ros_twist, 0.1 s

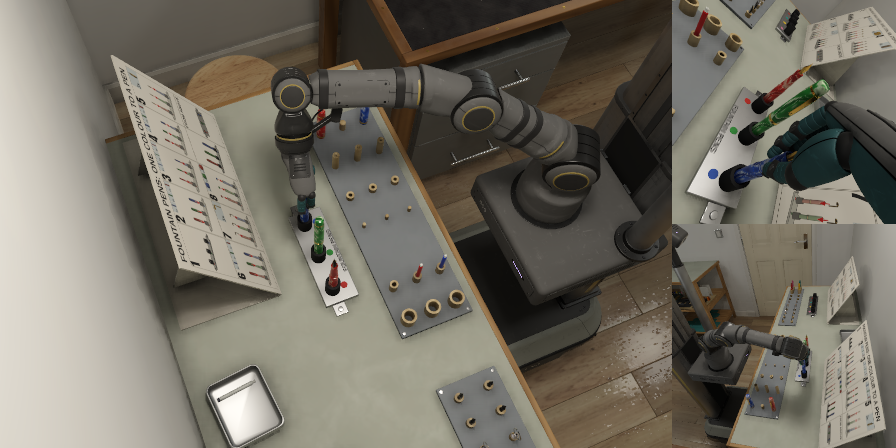R 561 -95 965, 1 -1 -100, 27 96 -1, 4, tips 14 31 105, 19 47 106, 4 48 105. Base. Camera 776 476 2148, -19 -39 -90, -92 38 3

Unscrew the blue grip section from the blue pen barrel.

twist: {linear: {x: -0.003, y: -0.001, z: 0.005}, angular: {x: 0.00, y: 0.00, z: 0.00}}
gripper: {position: 0.000}
thumb: {thumb_x: 0.000, thumb_y: 0.000, thumb_z: 0.000}
index: {index_x: 0.000, index_y: 0.000, index_z: 0.000}
middle: {middle_x: 0.000, middle_y: 0.000, middle_z: 0.000}
cmd_vel: {linear: {x: 0.000, y: 0.000}, angular: {z: 0.00}}
